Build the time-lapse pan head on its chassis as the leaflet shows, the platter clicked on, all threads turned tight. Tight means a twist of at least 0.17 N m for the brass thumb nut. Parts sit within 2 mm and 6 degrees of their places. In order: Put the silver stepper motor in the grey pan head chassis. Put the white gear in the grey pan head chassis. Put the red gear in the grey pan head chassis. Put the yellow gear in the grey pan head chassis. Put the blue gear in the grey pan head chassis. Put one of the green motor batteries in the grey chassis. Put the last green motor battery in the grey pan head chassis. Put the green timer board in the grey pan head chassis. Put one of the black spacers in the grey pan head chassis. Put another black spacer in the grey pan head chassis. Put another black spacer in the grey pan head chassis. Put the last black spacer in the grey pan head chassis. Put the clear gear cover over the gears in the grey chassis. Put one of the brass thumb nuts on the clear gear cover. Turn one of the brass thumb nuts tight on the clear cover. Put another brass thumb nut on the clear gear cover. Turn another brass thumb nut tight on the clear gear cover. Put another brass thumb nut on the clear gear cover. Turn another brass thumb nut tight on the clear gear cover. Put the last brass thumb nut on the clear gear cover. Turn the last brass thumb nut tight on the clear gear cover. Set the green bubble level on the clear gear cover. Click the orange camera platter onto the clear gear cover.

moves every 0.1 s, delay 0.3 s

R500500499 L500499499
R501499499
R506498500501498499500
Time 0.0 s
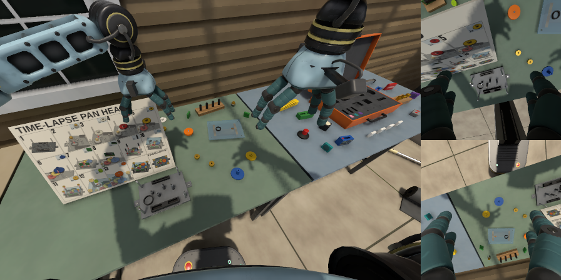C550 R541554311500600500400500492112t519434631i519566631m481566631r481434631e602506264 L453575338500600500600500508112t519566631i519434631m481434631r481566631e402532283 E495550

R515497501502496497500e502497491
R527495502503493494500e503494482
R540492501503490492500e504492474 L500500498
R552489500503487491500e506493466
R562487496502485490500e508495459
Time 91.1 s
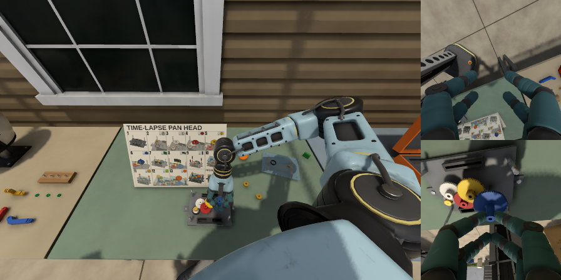C548 R507642298495591458599500487008t518487630i519511630m481506628r481494628e581562323 L374576211500600500410500543040t519528631i519472631m481472631r481527631e405552149 E470548

R501505501
R501506500
R501508500
R501509500
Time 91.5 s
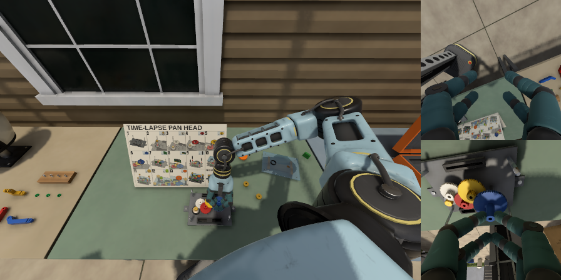C548 R507643298495591458599500487008t518487630i519511630m481506628r481494628e580562323 L374576211500600500410500543040t519528631i519472631m481472631r481527631e405552149 E470548

R501510500
hold
hold
hold
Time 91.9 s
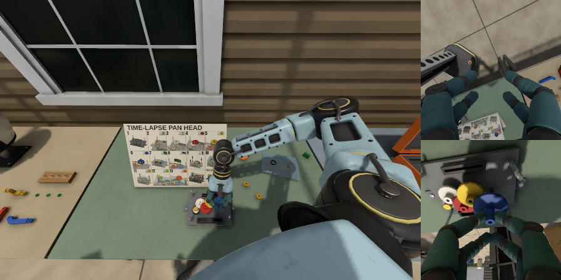C548 R507646299495591458599500487007t518488630i519511630m481506628r481494628e579563323 L374576211500600500410500543040t519528631i519472631m481472631r481527631e405552149 E470548

hold
hold
R502499499
R502497499
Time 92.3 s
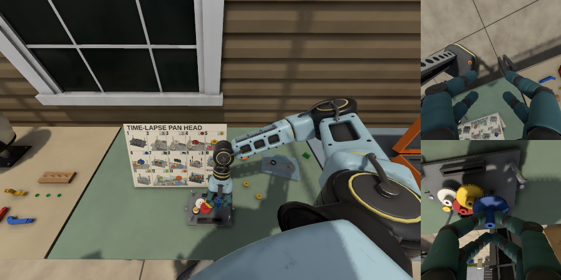C548 R507646299494591458599500487006t518488630i519510630m481506628r481494628e579564323 L374576211500600500410500543040t519528631i519472631m481472631r481527631e405552149 E470548

R501495499t501508497i500489496
R501495499t501509497i500489496m500493498r500507497
R501496499
hold
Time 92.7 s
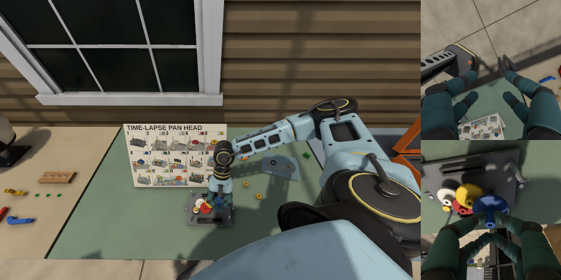C548 R507646298495591458599500487005t518488630i519510630m481506628r481494628e579563323 L374576211500600500410500543040t519528631i519472631m481472631r481527631e405552148 E470548

Ri500486494m500492497
hold
hold
hold
hold
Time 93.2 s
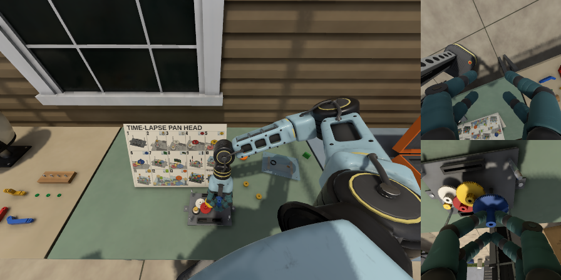C548 R507645298494591458599500487008t519488631i519512631m481506629r481494629e580563323 L374576211500600500410500543040t519528631i519472631m481472631r481527631e405552148 E470548

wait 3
R502500499
hold
R502502499
R501503499
R501506499
R501507499
R501508499
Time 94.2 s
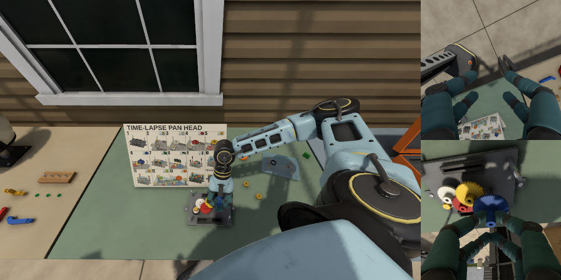C548 R507645298494591458599500487008t519488631i519512631m481506629r481494629e580563323 L374576211500600500410500543040t519528631i519472631m481472631r481527631e405552149 E470548

R501508500
hold
Rt499509496i501485493
Ri501485493
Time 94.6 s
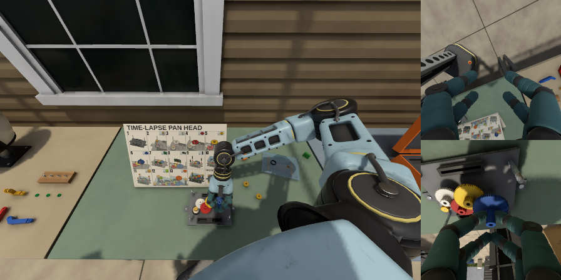C548 R507648298495591458599500487008t519488631i519512631m481506629r481494629e579564323 L374576211500600500410500543040t519528631i519472631m481472631r481527631e405552149 E470548

R501500499i501485493
Ri502485493
Ri502485493
Rt500504498i501492497m500496498r500504498
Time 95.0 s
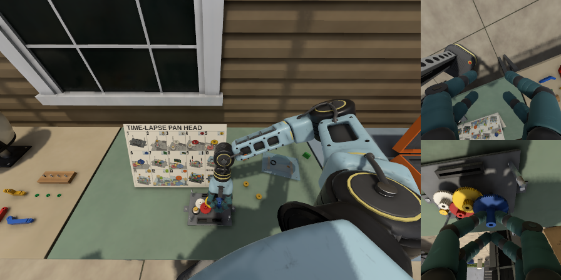C548 R508649298495591458599500487008t518488630i519512631m481506629r481494629e579565323 L374576211500600500410500543040t519528631i519472631m481472631r481527631e405552148 E470548

Rt501500500i500500501m500499500r500499500
Rt500498500i500502500m500502500r500498500
Rt500496500i500504500m500504500r500496500
Rt500494500i500506499m500508501r500493501
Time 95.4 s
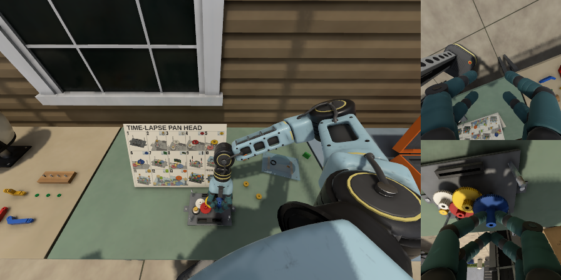C548 R508649298494591458599500487009t518487630i519513632m481506629r481493629e579565323 L374576211500600500410500543040t519528631i519472631m481472631r481527631e405552148 E470548

Rt500494500i500506499m500509501r500491501
Rt500497501i500504500m500508502r500492502
Rt500499500m500506501
Ri500499500r500497501
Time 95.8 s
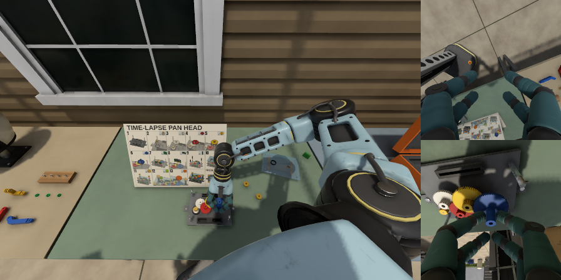C548 R508649298494591458599500487020t518482631i519518631m481513630r481487630e579565323 L374576211500600500410500543040t519528631i519472631m481472631r481527631e405552149 E470548

Ri500499500
Rr500498500
hold
hold
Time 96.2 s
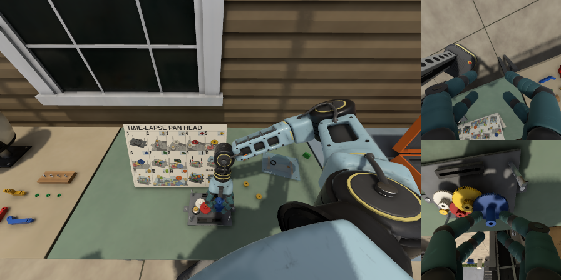C548 R508649298494591458599500487022t518481631i519519631m481519631r481481631e579565323 L374576211500600500410500543040t519528631i519472631m481472631r481527631e405552149 E470548

R501495499
R501489500500501500500
R504481504500505500500
R508475511500510500500t500493500i500507499m500507500r500494500
R514468521499520500500t500490500i500510499m500510500r500490500
R520465530499529500500i500509500
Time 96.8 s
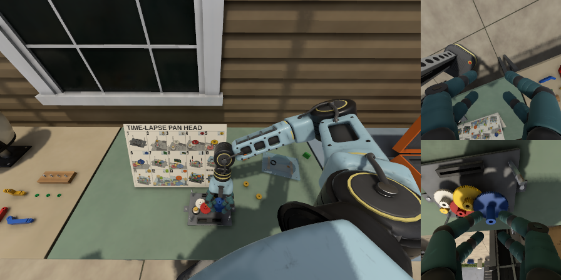C548 R508647298494591458599500486022t518481631i519519631m481519631r481481631e580563322 L374576211500600500410500543040t519528631i519472631m481472631r481527631e405552148 E470548

R526464541499539501500
R531466549499546501500
R535468555499550501500
R537469558499553501500i500501500
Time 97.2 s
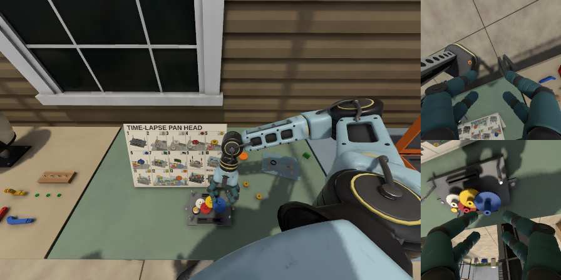C548 R513635308481590461590500457040t518471631i519528631m481528631r481472631e593558314 L374576211500600500410500543040t519528631i519472631m481472631r481527631e405552148 E470548

R539470559499554501500
R540472558499554501500e523496459
R544478554499553501500e519499461
R548485549499553501500e516501462
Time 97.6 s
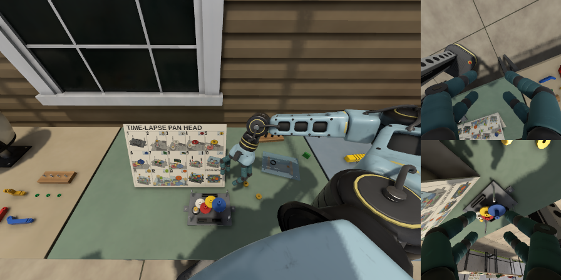C548 R524624327461590478550501414042t518471631i519529631m481529631r481471631e607554299 L374576211500600500410500543040t519528631i519472631m481472631r481527631e405552149 E470548

R554496541500553501500e515500460
R560506533500553500500e513499460
R565515527501552500500e511497461
R567520523501552500500e509495465
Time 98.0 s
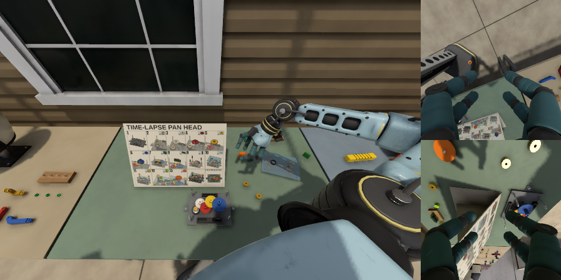C548 R539618345454589504491499400042t518471631i519529631m481529631r481471631e613554286 L374576211500600500410500543040t519528631i519472631m481472631r481527631e405552149 E470548

R569522521501552500500e507495470
R570523520501552500500e504495478
R571524519501552500500e503496484
R571524519502552499500e502499492
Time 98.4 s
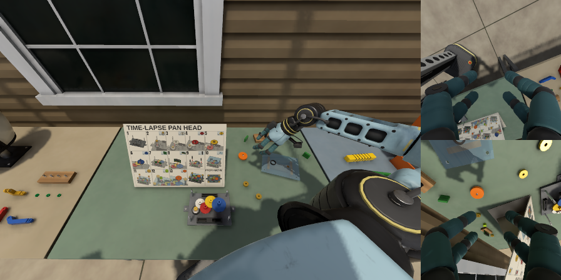C548 R558623353462588526442499419042t518471631i519529631m481529631r481471631e616553274 L374576211500600500410500543040t519528631i519472631m481472631r481527631e405552149 E470548

R571524517502552499500e501502499
R571523517502552499500e499506505 Le499501500
R571523517501552499500e498509512 Le499501500
R570523517501552498500
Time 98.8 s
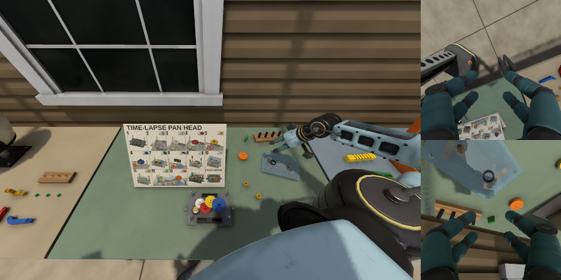C548 R582631360483588544406499466042t518471631i519529631m481529631r481471631e616552270 L374576211500600500410500543040t519528631i519472631m481472631r481527631e405552149 E470548

R570523516501552498500
R568522515501551498500
R561519513501546498500
R552516511501539497500
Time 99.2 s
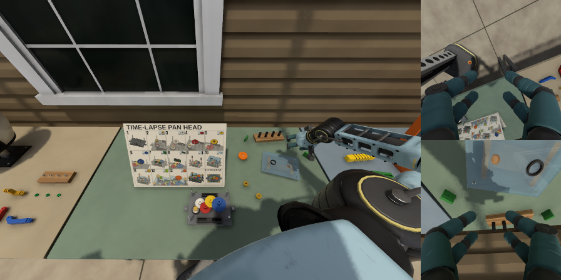C548 R606638366511588546403499525042t518471631i519529631m481529631r481471631e615555276 L374576211500600500410500543040t519528631i519472631m481472631r481527631e405552149 E470548

R539511508501530497500
R527507505501521498500
R515503503
R507501501500505499500
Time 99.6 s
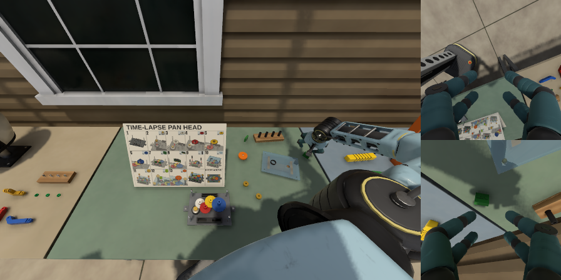C548 R627645370533587536428499569042t518471631i519529631m481529631r481471631e612556287 L374576211500600500410500543040t519528631i519472631m481472631r481527631e405552149 E470548

hold
hold
hold
hold
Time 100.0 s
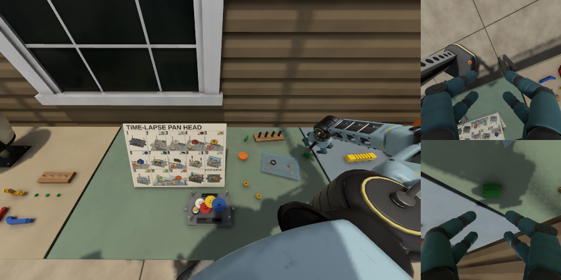C548 R632647371538587531438499579042t518471631i519529631m481529631r481471631e611557290 L374576211500600500410500543040t519528631i519472631m481472631r481527631e405552149 E470548

hold
R498500500
hold
hold
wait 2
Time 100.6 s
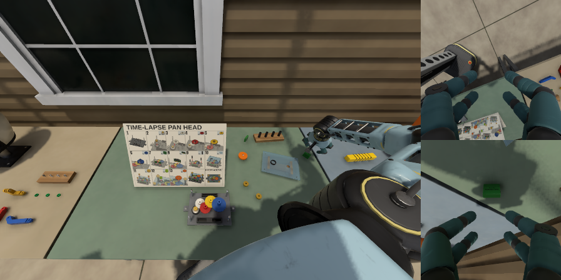C548 R632647371539587531438500579042t518471631i519529631m481529631r481471631e610557291 L374576211500600500410500543040t519528631i519472631m481472631r481527631e405552149 E470548

R500499499e500504498
Re502509493
Re502513492
Re502516491
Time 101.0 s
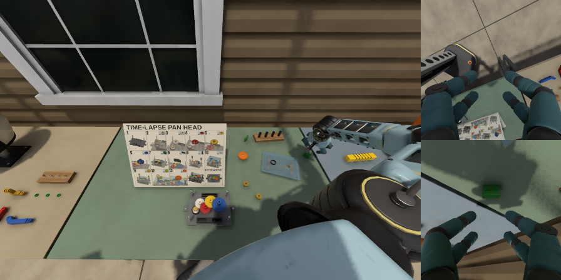C548 R632647371539587531438500579042t518471631i519529631m481529631r481471631e611557290 L374576211500600500410500543040t519528631i519472631m481472631r481527631e405552149 E470548

Re502519488
Re501523488
Re499529486
Re497531486
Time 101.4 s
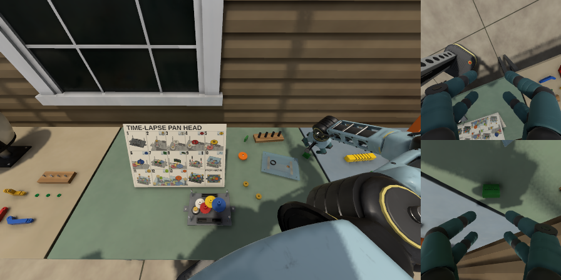C548 R632647371539587531438500579042t518471631i519529631m481529631r481471631e611562287 L374576211500600500410500543040t519528631i519472631m481472631r481527631e405552149 E470548

Re495534486
R500501499e490542485
R500506499e476564484
R498515499e472561490
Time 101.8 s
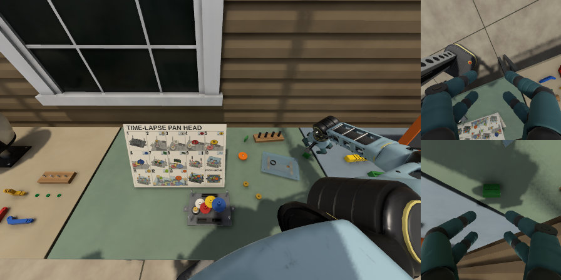C548 R632647371539587531438500579042t518471631i519529631m481529631r481471631e611572283 L374576211500600500410500543040t519528631i519472631m481472631r481527631e405552149 E470548

R496527499500501500500e470551497
R496532499500501499500e472539501
R497528499e477528502
R498520499e484518501
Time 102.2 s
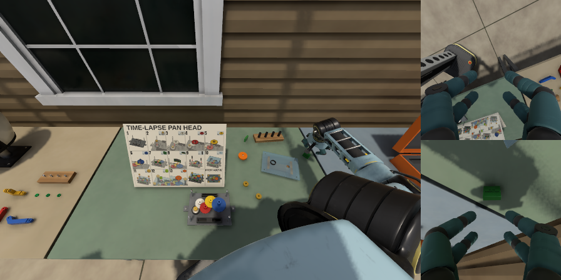C548 R632651371539587531438500579042t518471631i519529631m481529631r481471631e603590279 L374576211500600500410500543040t519528631i519472631m481472631r481527631e405552149 E470548

Re491509501
hold
R501501499
Rt500505500i500495500m500495500r500505500
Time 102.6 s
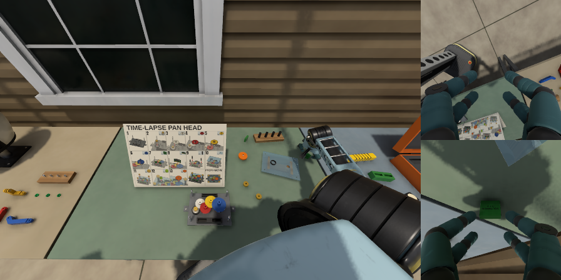C548 R631659371539587530439500579042t518471631i519529631m481529631r481471631e597598280 L374576211500600500410500543040t519528631i519472631m481472631r481527631e405552149 E470548

Rt500510500m500490500r500510500
Rt500507500i500495500m500496500
Rt500504500i500495500m500496500r500505500
Rt500499500i500498500m500497500r500503500
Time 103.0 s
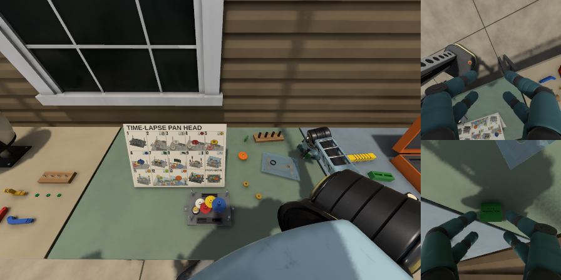C548 R632659371540587530439500579035t518475631i519526631m481525631r481474631e596598280 L374576211500600500410500543040t519528631i519472631m481472631r481527631e405552149 E470548

Rt500505499i500492498m500493498r500506498
Rt500511497i500485495m500485495r500514495
Rt500515495i500479492m500481493r500519492
Rm500485494r500515494
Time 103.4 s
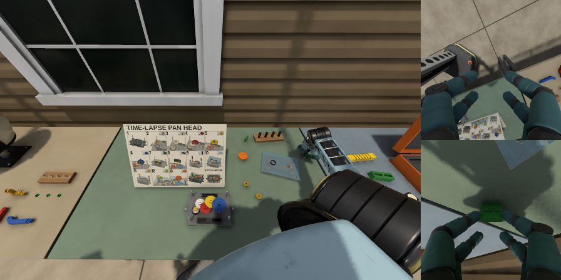C548 R632659371540587530439500579030t518478631i519524631m481520630r481481631e596598280 L374576211500600500410500543040t519528631i519472631m481472631r481527631e405552149 E470548

Rt500515495i500478492m500490496r500510496
Rm500494498r500506498
Rt500514495r500505498
Rt500513496i500479493m500496499r500504499
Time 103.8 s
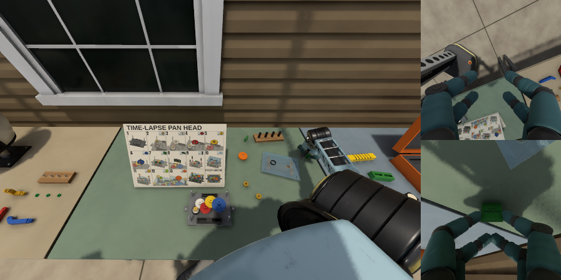C548 R632659371540587530439500579026t518480630i519523631m481507626r481494626e596598280 L374576211500600500410500543040t519528631i519472631m481472631r481527631e405552149 E470548

Rt500512497i500481494m500497499r500503499
Rt500511497i500482494m500498499r500502499
Rt500510497i500483495m500499500r500501500
Rt500508498i500486496m500502501r500498501
R500499499t500507498i500489497m500504501r500496501
R501499499t500505499i500491498m500505502r500495502
Rt500504499i500492498m500506502r500494502
hold
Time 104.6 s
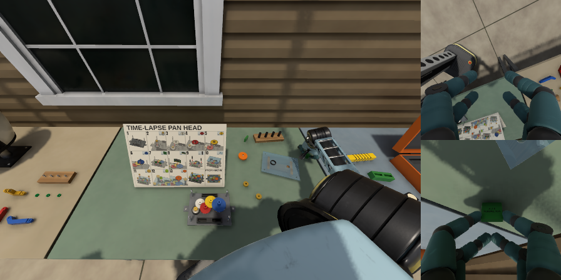C548 R632659371540587531439500579027t518480631i519523631m481509628r481491627e596598280 L374576211500600500410500543040t519528631i519472631m481472631r481527631e405552149 E470548

R500499500t500505499i500491498m500502501r500498501
Rt500507498i500489497m500498499r500502499
Rt500509497i500486496m500495498r500505498
R500496499
R500490499i500487496m500497499r500503499
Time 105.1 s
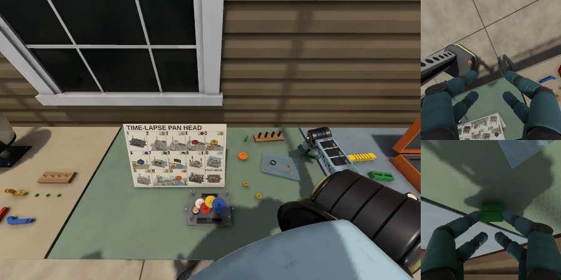C548 R632659371540587530439500579027t518480631i519523631m481513629r481488629e597598280 L374576211500600500410500543040t519528631i519472631m481472631r481527631e405552149 E470548

R498482497500497500500t500507498e513489493
R493475494500493500500i500488497m500501501r500499501e521479486
R482473489500483500500t500506498i500489497m500502501r500498501e525477475
R469476482500472500500i500490497m500503501r500497501e525475463
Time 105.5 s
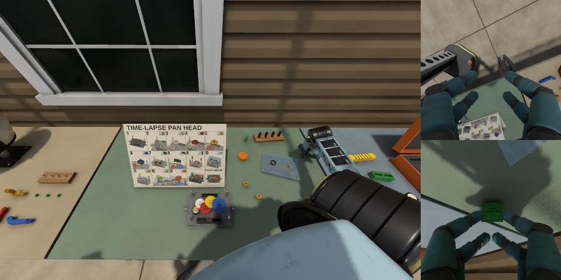C548 R632656371540587531438500579027t518480631i519523631m481509628r481491627e598597279 L374576211500600500410500543040t519528631i519472631m481472631r481527631e405552148 E470548

R457481474500461500500t500505499m500503501r500497501e527466455
R447487468500453501500i500491498e528454455
R441491464499447501500t500507498i500488496m500499499r500501499e527443462
R438494462499445501500t500508498i500487497m500497499r500503499e521444469
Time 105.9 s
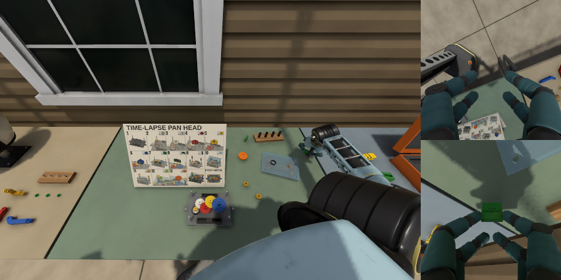C548 R623648366531586541420501559027t518480631i519524631m481511629r481489628e606588268 L374576211500600500410500543040t519528631i519472631m481472631r481527631e405552149 E470548

R437495462499444501500e516444480
R437495462499444502500i500487496e511450489
R437495462499444502500i500488497m500500499r500499500e508457494
R437495461500444502500t500506498i500490497m500503501r500497501e504471497
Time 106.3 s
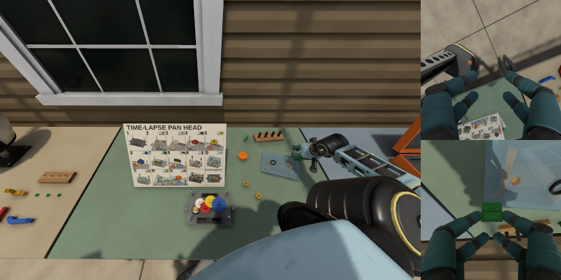C548 R602645355502586550400501502027t518480631i519523631m481510628r481491628e614571257 L374576211500600500410500543040t519528631i519472631m481472631r481527631e405552149 E470548

R438494461500444502500t500504499i500493498m500505502r500495502e502483498
R438494460500444502500m500505502r500495502e501491502
R438494460500443502500t500505499i500491498m500502501r500498501e501497508
R438494459500443501500t500506498i500489497m500499499r500501499e501500515
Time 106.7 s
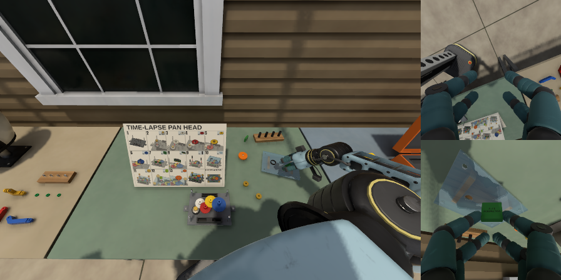C548 R578643340469587538423501436028t518480631i519524631m481513629r481488629e616559255 L374576211500600500410500543040t519528631i519472631m481472631r481527631e405552149 E470548

R438494459500443501500t500507498i500488497m500497499r500504499e501501524
R439493459499444501500r500503499e501500533
R440493459499444501500t500508498i500487497m500497499r500503499e499499544
R441494459499444501500e495495558
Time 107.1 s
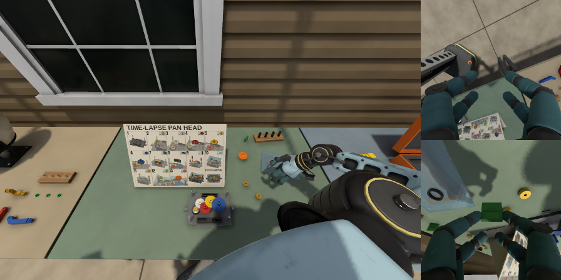C548 R560642328453587516470501405027t518480631i519524631m481513629r481488629e616558259 L374576211500600500410500543040t519528631i519472631m481472631r481527631e405552149 E470548

R442494458499443501500t500506498i500489497m500501500r500499500e489494568
R442494458499443501500t500505499i500491498m500503501r500497501e480495578
R442494458499444501500t500504499i500493498m500505502r500495502e468497584
R442494458499444501500e455501587
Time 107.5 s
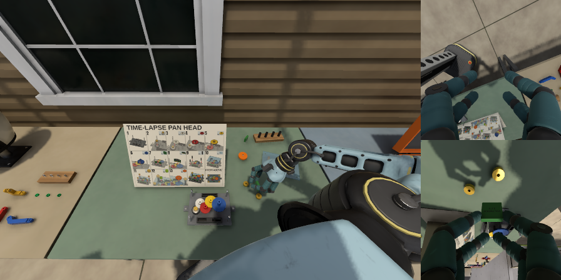C548 R537640312455587480541500409027t518480631i519524632m481511628r481490628e615557276 L374576211500600500410500543040t519528631i519472631m481472631r481527631e405552149 E470548

R443494458499445501500
R445495460500446501500i500492498m500501500
R450500464500451501500m500499499r500501499
R459508469500459501500t500505498i500491497m500498499
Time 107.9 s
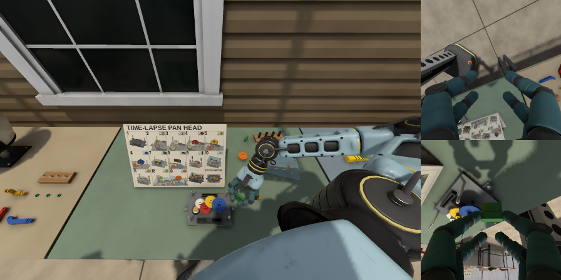C548 R521638299473587458583500445028t518480631i519524632m481515630r481486630e602557305 L374576211500600500410500543040t519528631i519472631m481472631r481527631e405552149 E470548

R470518477500470501500t500506498r500502499
R483527486500482501500t500507498i500489497m500497499r500503499
R493529493t500510497i500484496m500493498r500507498
R499524497500497501500t500512496i500481494m500490496r500510496
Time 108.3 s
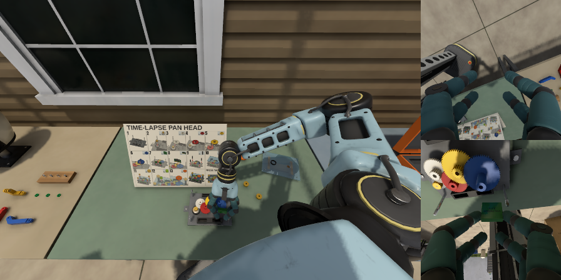C548 R507640288496587450600499492028t518480631i519524631m481514629r481487629e578560324 L374576211500600500410500543040t519528631i519472631m481472631r481527631e406552148 E470548

R501516499
R501509500t500510497i500484495m500498499r500502499
R500504500501500500500t500507498i500488497m500503502r500497502
Rt500506498i500490497m500505502r500495502
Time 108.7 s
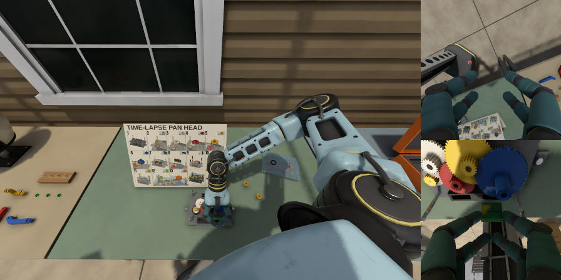C548 R505649286500586449600500499027t518480631i519523631m481507627r481494627e571564327 L374576211500600500410500543040t519528631i519472631m481472631r481527631e405552148 E470548

Rt500505499i500492498m500506502r500494502
Rt500504499i500493498m500506502r500494502
hold
Rt500506498i500490497m500499500r500501500
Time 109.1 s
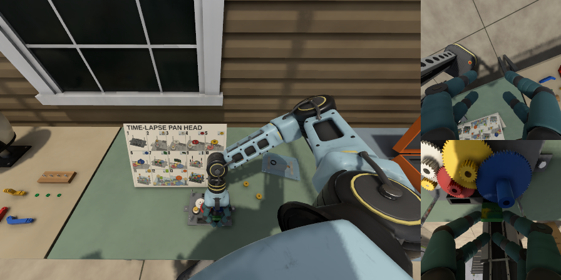C548 R505650286500587450600500499027t518480631i519524631m481511628r481490628e570564327 L374576211500600500410500543040t519528631i519472631m481472631r481527631e406552149 E470548

R501502500499500500500t500508497i500486496m500495498r500505498
R501504500t500509498i500485496m500494498r500506498
R501506500
R501509500499500500500t500508498i500486496m500498499r500502499
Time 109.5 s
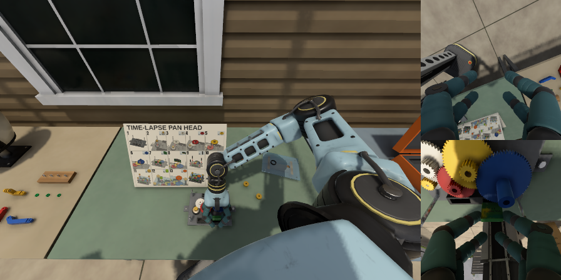C548 R505650287500587450600500499027t518480631i519524631m481512629r481488629e570565327 L374576211500600500410500543040t519528631i519472631m481472631r481527631e405552149 E470548

R501511500t500507498i500489497m500502501r500498501
R501511500t500505499i500491498m500504502r500496502
R501510499t500504499i500492498m500506502r500494502
Rt500503499i500493498m500506501r500494501
